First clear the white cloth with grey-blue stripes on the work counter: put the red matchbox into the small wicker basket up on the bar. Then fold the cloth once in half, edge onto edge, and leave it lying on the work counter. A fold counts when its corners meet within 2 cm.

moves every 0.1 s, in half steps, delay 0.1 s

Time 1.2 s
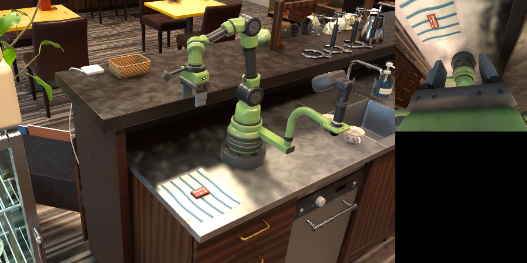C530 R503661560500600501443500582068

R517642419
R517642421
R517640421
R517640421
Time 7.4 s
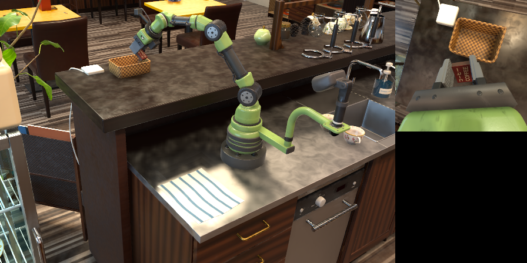C530 R441639649440570538553500585035

R454516595513514517500
R467514568509510515500
R481508539
R491504519
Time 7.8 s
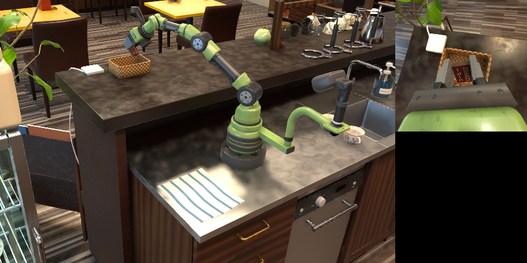C530 R434641664437562547560500580035

R495502508502500502500
R498502502
hold
hold
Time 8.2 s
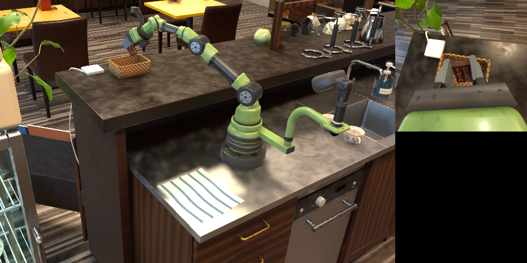C530 R433641666436560548560500580035

hold
R500514498498502498500
R500528496496504494500
R500542496495504492500
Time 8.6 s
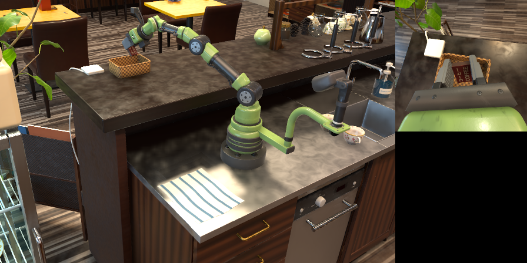C530 R433643665437561548561500579035

R498550498495502492500
R496550502495502492500
R494548504494500494500
R494544504494500494500
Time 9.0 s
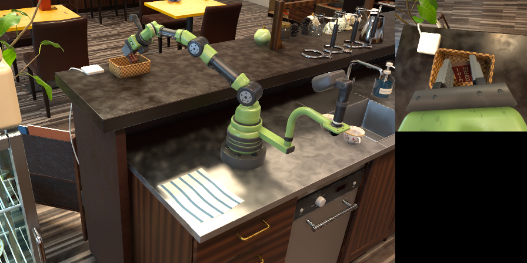C530 R433651665441566547562500579035

R494542506494500494500
R496540506
R496536504496500496500
R498524502
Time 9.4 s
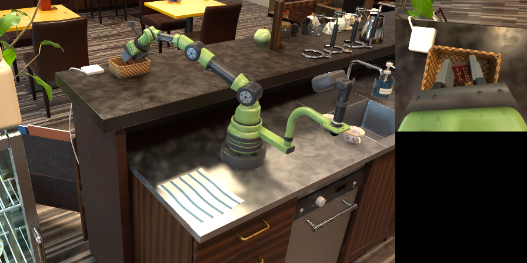C530 R432658666443569545562500579035

hold
hold
hold
hold
R500500500500500500517
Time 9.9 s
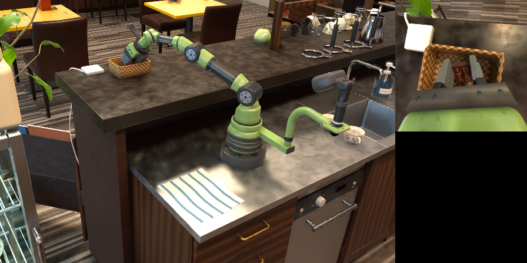C530 R432659666443569544562500579035

hold
hold
hold
hold
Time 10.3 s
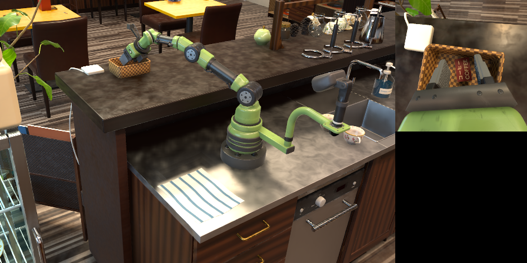C530 R432659666443569544562500579052

hold
R502484498502500502500
R504468498504500502500
R506446494506500506500
R509430493505500508500
R511420491507500509500
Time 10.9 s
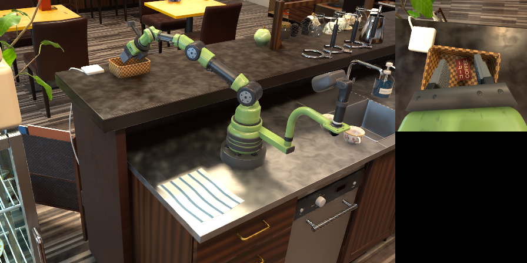C530 R432654666442567546562500579052

R511420489507500509500
R511438479504498504500
R514460463500494498500
R520472435497490492500
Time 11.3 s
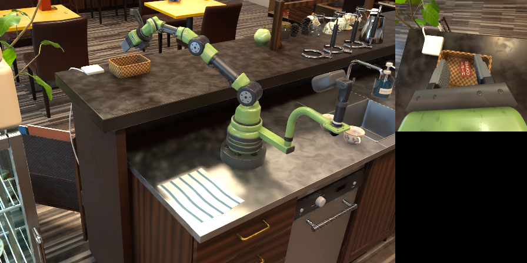C530 R434642663439563547561500579052

R528474406495484486500
R536478374495474482500
R544486351498462476500
R549500335502452472500
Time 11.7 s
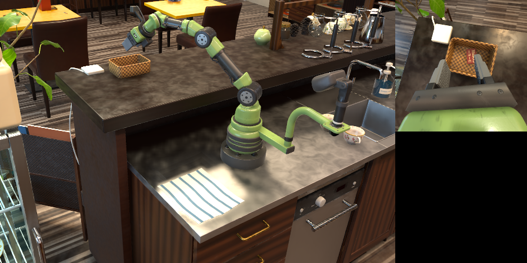C530 R439637647440569540552497585052

R552512327504444470500
R552522325506438470500
R552526325510432473500
R554528325512426477500
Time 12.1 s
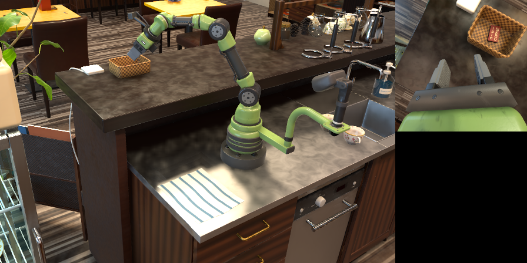C530 R447639619442578523522488597052

R554530325513422479500
R554532325515418481500
R552536325515416483500
R551548331515414481500
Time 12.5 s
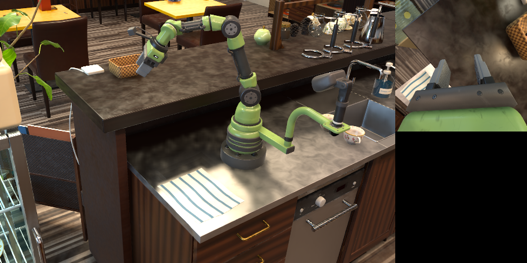C530 R456644590445583505477479595052

R551566337517414479500
R550592353518418473500
R547616369520422469500
R541636391520430465500
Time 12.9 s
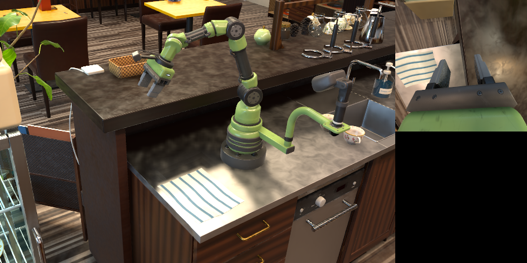C530 R464655564457590490434476571052

R536652410520436463500
R531662430520444463500
R526668442520450463500
R523670449518454467500
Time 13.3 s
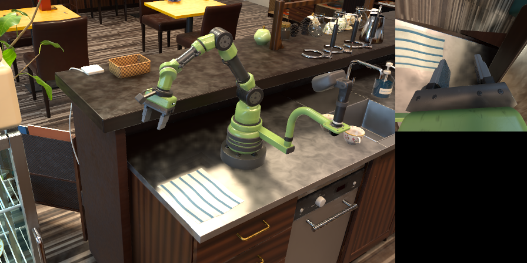C530 R470680549480598491410485540052

R521666453514460469500
R519652461512468475500
R514632469507476480500
R510602477505484488500
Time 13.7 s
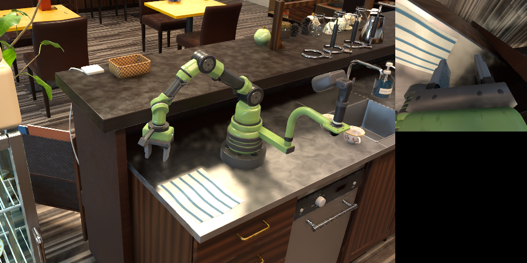C530 R473706542499600498402499519052

R507572484503490492500
R505542492
hold
hold
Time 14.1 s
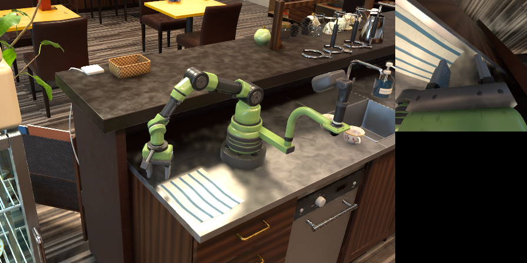C530 R474718540503600499401503513052

hold
hold
R500516498502500500475
R500530498
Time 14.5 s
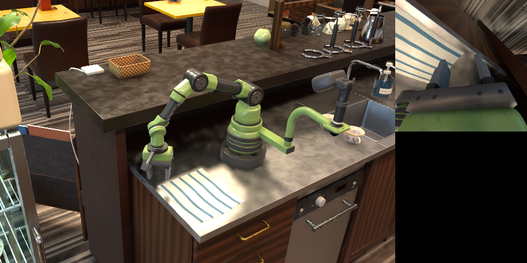C530 R474719539503600499401503513041

R502542498
R502546498
R502540498
R500532500
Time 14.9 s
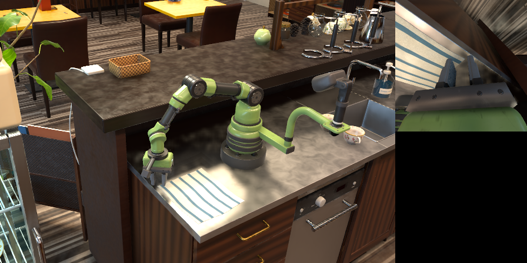C530 R475726539503600500401503513027

R500520500
hold
hold
hold
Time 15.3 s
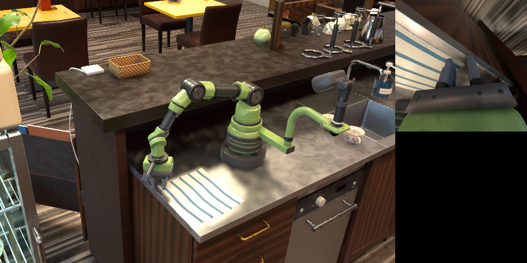C530 R475729539503600500401503513027

hold
R500502500
hold
R500504500
hold
R500504500
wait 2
R500504500500498500497
hold
R500504500500500500497
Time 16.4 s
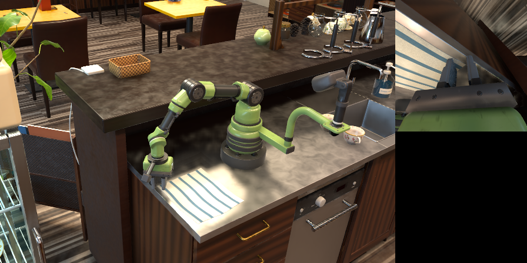C530 R475729539504600500401504512024

hold
R500504500500500500497
hold
R500504500500500500497
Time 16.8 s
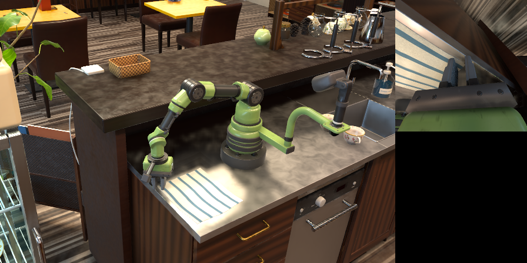C530 R475729539504600500401504512018

hold
R500504500500500500497
hold
R500504500500500502497
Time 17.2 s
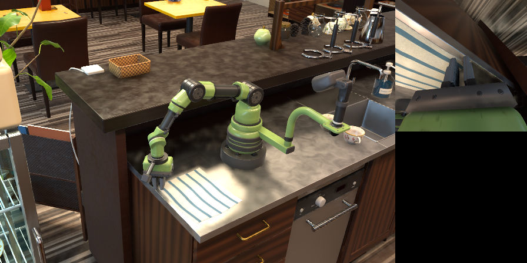C530 R475729539504600500401504512012

hold
R500504502500500500497
hold
R500504502502500500497
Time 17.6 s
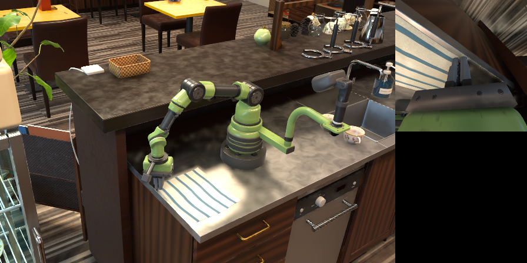C530 R475729539504600499401504513003

hold
hold
hold
hold
R508486497500508500508
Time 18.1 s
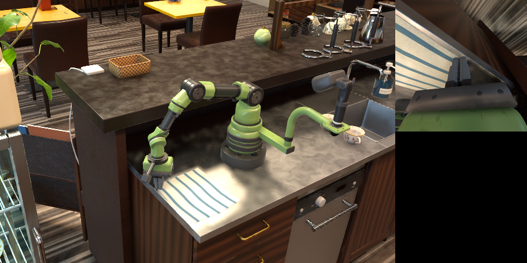C530 R475728539503600500401503513002

R517468489500518500500
R529444480500530502500
R542430473500540502500
R557432462500546502500
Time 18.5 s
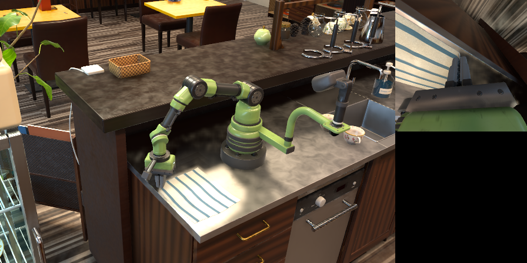C530 R478723537503600500403503524002

R569444454502548500500
R578458445502548500500
R582472441500548500500
R582482437500548502500
